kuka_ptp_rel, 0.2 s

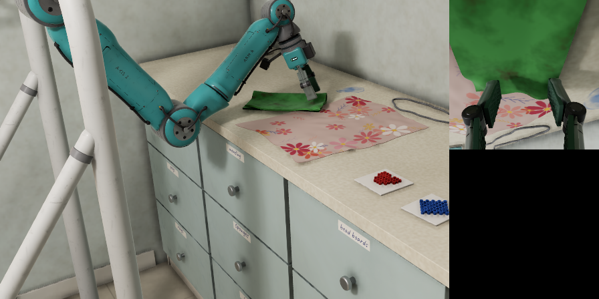R joints -3 30 100 -17 -114 37, 951 -31 41, 27 -25 -93, 68 73 0, 52. Camera 35 -1389 600, 39 83 -40, 89 -46 -9

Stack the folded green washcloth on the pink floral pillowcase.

PTP_REL {A1 0.53, A2 -0.14, A3 -1.38, A4 1.51, A5 -0.05, A6 0.52}
